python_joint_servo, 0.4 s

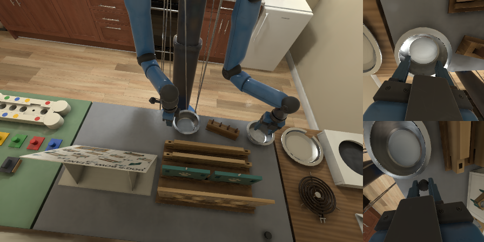R joints -30 -1 110 2 -109 -53, 374 -36 94, -2 3 -100, 99 -10 -2, 26. L joints 44 2 105 0 -106 -58, 342 465 78, 0 0 -100, -24 -97 0, 64. Torso joints 796. Base. Camera 811 9 833, -52 1 -86, -10 99 8
right.servo_j([-0.525, -0.011, 1.920, 0.038, -1.910, -0.931])
right.gripper.move(0.026)
left.servo_j([0.764, 0.028, 1.826, 0.003, -1.855, -1.006])
left.gripper.move(0.064)
torso.move(0.796)
base.move(0.000, 0.000, 0.000)

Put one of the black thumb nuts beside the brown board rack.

right.servo_j([-0.650, 0.197, 1.712, 0.111, -1.893, -0.843])
right.gripper.move(0.000)
left.servo_j([0.764, 0.027, 1.828, 0.004, -1.856, -1.007])
